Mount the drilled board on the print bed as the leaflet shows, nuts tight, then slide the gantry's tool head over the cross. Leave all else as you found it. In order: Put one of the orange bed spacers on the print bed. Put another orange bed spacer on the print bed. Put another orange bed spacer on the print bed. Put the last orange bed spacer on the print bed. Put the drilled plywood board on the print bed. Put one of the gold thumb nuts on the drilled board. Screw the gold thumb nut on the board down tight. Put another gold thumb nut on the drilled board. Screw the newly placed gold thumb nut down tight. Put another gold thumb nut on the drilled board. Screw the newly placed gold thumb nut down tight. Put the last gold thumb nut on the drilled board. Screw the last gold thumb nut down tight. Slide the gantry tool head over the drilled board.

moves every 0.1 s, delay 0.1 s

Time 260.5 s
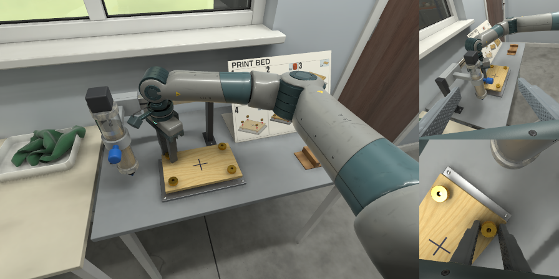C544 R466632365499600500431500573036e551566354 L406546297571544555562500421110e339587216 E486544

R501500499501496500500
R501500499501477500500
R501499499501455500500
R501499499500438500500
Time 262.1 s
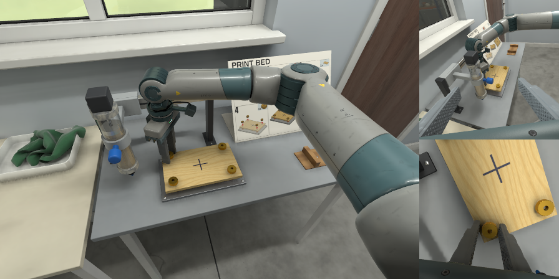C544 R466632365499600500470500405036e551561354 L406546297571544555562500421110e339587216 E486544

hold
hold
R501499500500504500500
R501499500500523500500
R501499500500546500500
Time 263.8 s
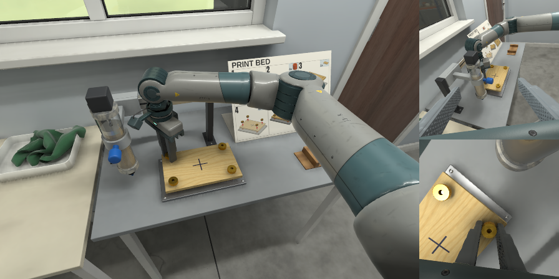C544 R466632364500600500430500571027e551565354 L406546297571544555562500421110e339587216 E486544

hold
hold
R501499500500499501510
R501499500500499501509
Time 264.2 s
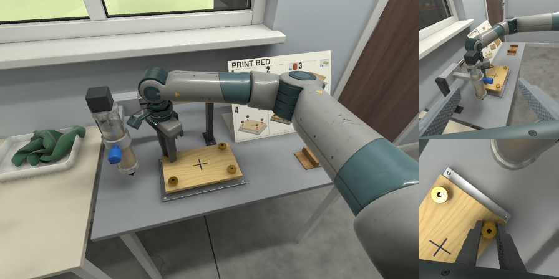C544 R466632364500600500432500573027e551566354 L406546297571544555562500421110e339587216 E486544

hold
hold
R501499499501488500500
R501499499501466500500
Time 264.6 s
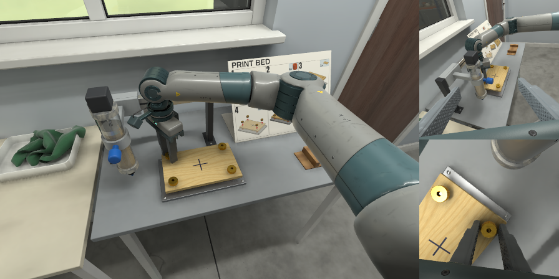C544 R466632365499600500431500572036e551566354 L406546297571544555562500421110e339587216 E486544

R501499499501445500500
R501499499500433500500
R501499499500430500500
R501498500501429500500
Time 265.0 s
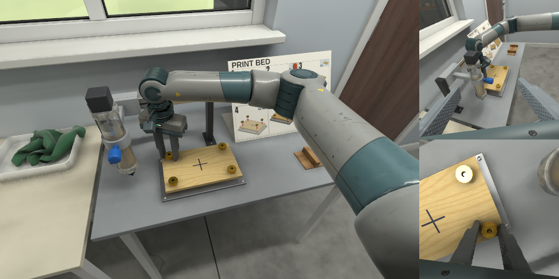C544 R466632364499600500404499529036e551564354 L406546297571544555562500421110e339587216 E486544

R501498500501429500500
R501499499501429500500
R501499499501429499500
R501499499501429499500
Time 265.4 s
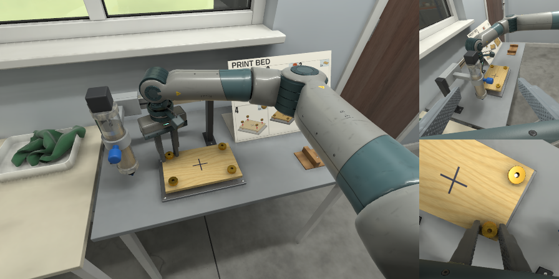C544 R466632364499600500420500440036e551563354 L406546297571544555562500421110e339587216 E486544

R501499499500442500500
R501499499500464500500
hold
R501499500
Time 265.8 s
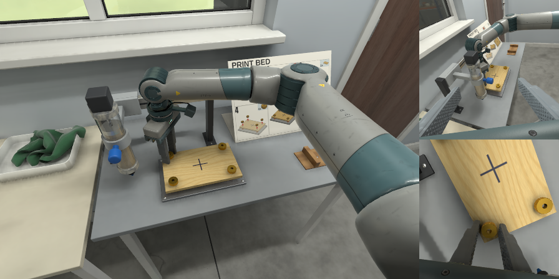C544 R466632364499600500469500405036e551561354 L406546297571544555562500421110e339587216 E486544

R501499500500499500464
hold
hold
hold
